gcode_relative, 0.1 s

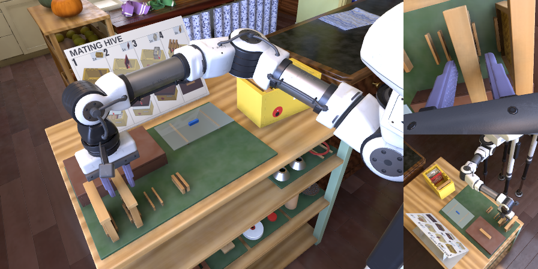R 512 494 110, 0 0 -100, -12 99 0, 36. Base. Camera 39 479 594, 71 -29 -64, -45 -89 -9

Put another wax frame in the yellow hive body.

G91 G1 X0.0 Y0.0 Z0.0 A0.0 B0.0 C0.0 S0.0
